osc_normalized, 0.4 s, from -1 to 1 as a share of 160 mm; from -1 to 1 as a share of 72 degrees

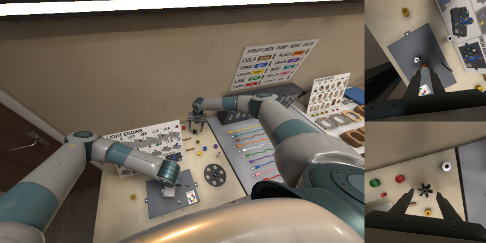R 642 -283 45, -1 0 -100, -40 -92 0, 76. L 283 -17 97, 0 0 -100, 94 -35 0, 30. Base. Camera 131 -24 811, 62 -18 -76, -28 -96 0

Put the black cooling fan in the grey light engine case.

[0.005, 0.010, 0.001, 0.000, 0.000, 0.000, -0.19, -0.002, 0.009, -0.004, 0.000, 0.000, 0.000, 0.64, 0.000, 0.000, 0.000]
